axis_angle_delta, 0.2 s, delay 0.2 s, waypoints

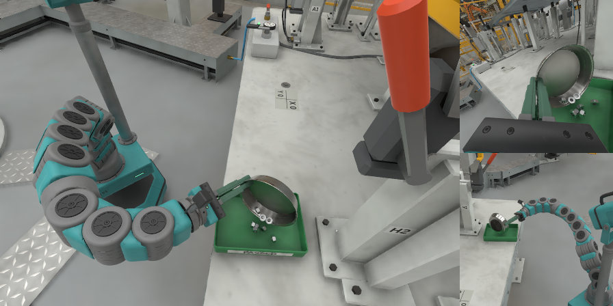R 666 271 124, -1 99 -16, 92 -5 -39, 2. Camera 872 37 579, -50 43 -75, 62 79 4

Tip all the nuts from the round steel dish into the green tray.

position: 0.2 -0.7 0.4; rotation: 0.94 0.35 -0.02 6.4; gripper: 0.0
